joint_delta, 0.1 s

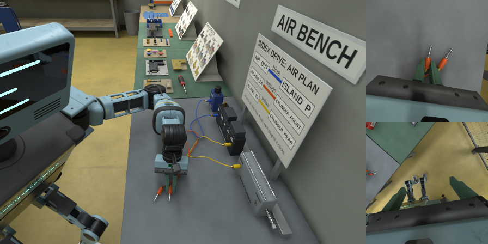R joints 19 146 51 85 143 -107 38, 425 -259 377, 0 0 -100, 0 -100 0, 110. L joints 109 65 -68 122 92 -80 -15, 472 243 15, 12 -32 -94, -94 -34 0, 12. Torso joints 265. Base. Camera 653 -138 672, -28 72 -64, 92 39 4

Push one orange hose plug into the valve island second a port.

L509497505499505488520488
